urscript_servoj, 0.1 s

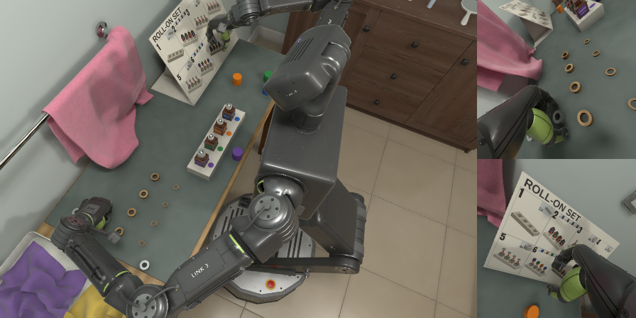R joints 58 105 -53 134 -112 69 -118, 352 -426 983, 0 0 -100, 91 -42 -1, 33, tips 15 23 124, 23 71 125, 6 71 125, -10 41 66, -21 39 60. L joints 67 51 -77 77 110 -61 -72, 521 239 811, 9 1 -100, -8 100 0, 28, tips 15 -17 124, 15 -76 125, 6 -43 74, -10 -40 66, -22 -39 59. Torso joints 377. Base. Camera 95 491 1836, 7 -49 -87, -97 -25 6
servoj([1.0135, 1.8348, -0.9245, 2.3315, -1.9556, 1.2103, -2.0540]) # right
rq_move(168) # right
set_thumb([0.015, 0.023, 0.124]) # right
set_index([0.023, 0.071, 0.125]) # right
set_middle([0.006, 0.071, 0.125]) # right
set_ring([-0.010, 0.041, 0.066]) # right
set_little([-0.021, 0.039, 0.060]) # right
servoj([1.1635, 0.8833, -1.3433, 1.3467, 1.9219, -1.0717, -1.2563]) # left
rq_move(182) # left
set_thumb([0.015, -0.017, 0.124]) # left
set_index([0.015, -0.076, 0.125]) # left
set_middle([0.006, -0.043, 0.074]) # left
set_ring([-0.010, -0.040, 0.066]) # left
set_little([-0.022, -0.039, 0.059]) # left
set_torso([0.377])
set_base([0.000, 0.000, 0.0000])

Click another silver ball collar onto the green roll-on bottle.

set_index([0.024, 0.070, 0.125]) # right
set_middle([0.006, 0.071, 0.126]) # right
set_ring([-0.010, 0.041, 0.065]) # right
set_little([-0.021, 0.039, 0.059]) # right
servoj([1.1601, 0.8792, -1.3429, 1.3416, 1.9210, -1.0691, -1.2589]) # left
set_index([0.015, -0.077, 0.125]) # left
set_middle([0.006, -0.044, 0.073]) # left
set_ring([-0.010, -0.041, 0.066]) # left
set_little([-0.021, -0.039, 0.059]) # left
set_base([0.000, 0.000, 0.0001])
